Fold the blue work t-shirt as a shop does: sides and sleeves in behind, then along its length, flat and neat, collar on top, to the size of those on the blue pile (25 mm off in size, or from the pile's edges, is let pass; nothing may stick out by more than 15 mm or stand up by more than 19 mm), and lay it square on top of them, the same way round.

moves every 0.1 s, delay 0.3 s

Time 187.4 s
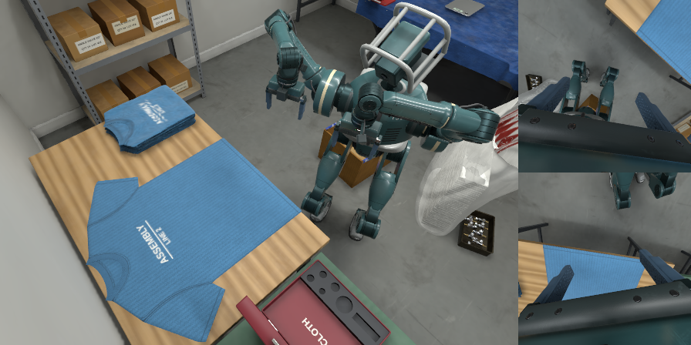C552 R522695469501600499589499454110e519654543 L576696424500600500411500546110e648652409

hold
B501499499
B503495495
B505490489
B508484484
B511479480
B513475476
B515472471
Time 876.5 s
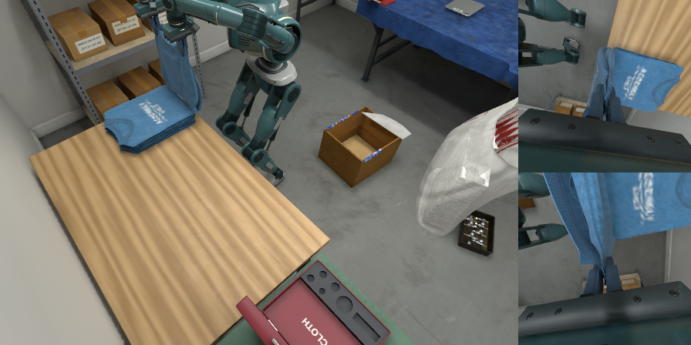C552 R394683578506600498424504435007e394635655 L428682538499600507425504434006e496631501

R491501492501500499500 L491501492501500499500
R491501493501500499500 L491501492501500499500
R491501493501500499500 L491502492501500498500
R491501492501500499500 L491502493
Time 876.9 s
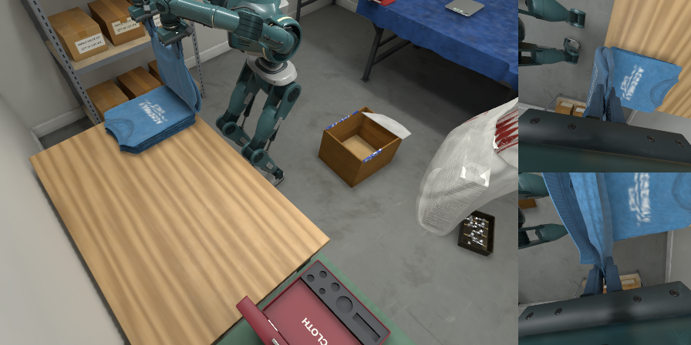C552 R390683574508600500425506435007e393636650 L424683535501600508425506435006e493633501

R491501492501500499500 L492501493501500499500
R492501492501500498500 L492501493501500499500
R493501493 L492501493501500499500
R495501496501500499500 L495501496501500499500
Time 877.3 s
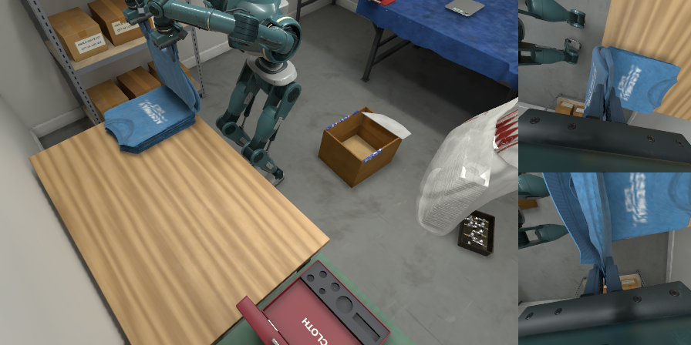C552 R386684571510600501425508435007e393637645 L420683531503600509425508435006e489635502

R498500499501500500500
hold
hold
hold
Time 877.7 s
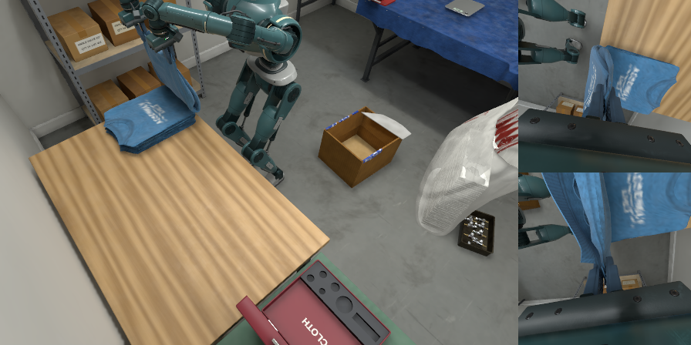C552 R383684569512599503425511435007e392638641 L418684529505599511425511435006e487636503

R500500500
hold
hold
hold
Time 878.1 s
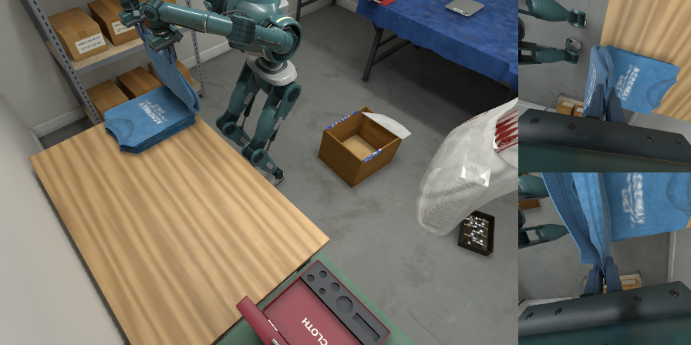C552 R383684569511599503425510435007e392638641 L418684529504599511425510435006e487636503

hold
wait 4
R497502497501500499500e502499495 L496502496
R493503494 L493503493501500499500
R492504492501500499500 L491505492502500498500
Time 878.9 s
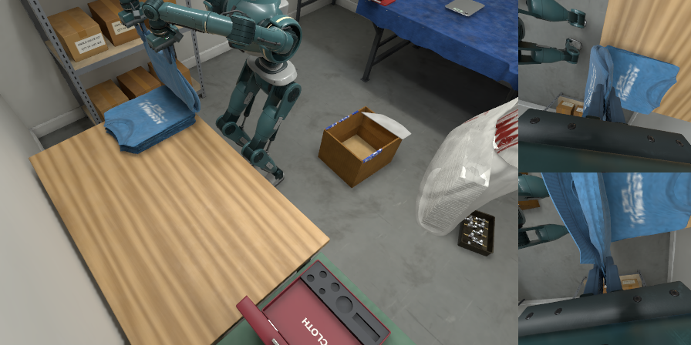C552 R383684569511599503425510435007e392638641 L418684529504599511425510435006e487636502

R492504492501500498500 L491504493
R492504493501500498500 L492504493501500499500
R492504493501500499500 L492504493501500499500
R492504493502499499500 L492505493501500498500
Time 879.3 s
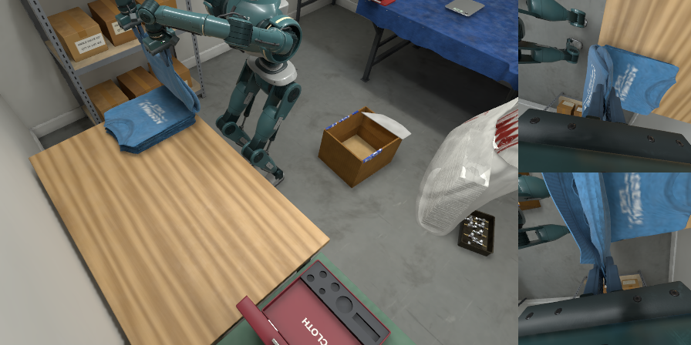C552 R381686566513599504425512435007e393638638 L415685527506599512425513435006e484638503

R492504492 L492505493501500498500
R492506492501500499500 L492506492501500499500
R492507493501500499500 L492507493501500499500
R491507493501500498500 L492507493501500499500
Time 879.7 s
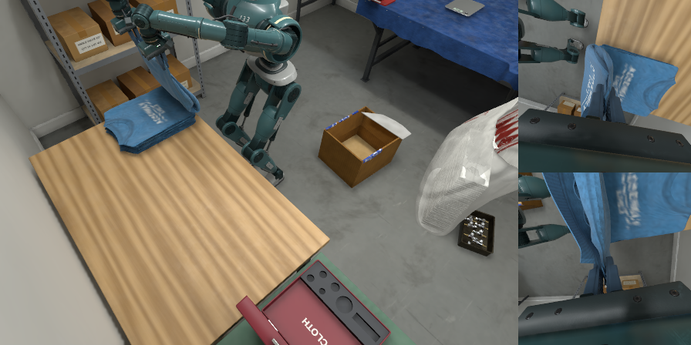C552 R377688563515599506426515435007e392641632 L411687524508599514425515435006e480641504

R492507493502500498500 L492507493501500499500
R492507493 L492508493502500498500
R492507493501500499500 L492507493
R491507493501500499500 L492507493501500499500
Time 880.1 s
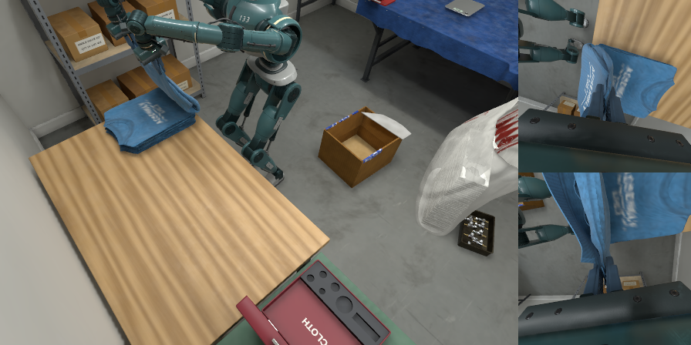C552 R373691560517598507426518435007e392643626 L407690520509598515426517435006e477644506

R492508492501500499500 L492507493501500498500
R492507492501500499500 L492508493
R492507493502500498500 L492507494501500499500
L496504496
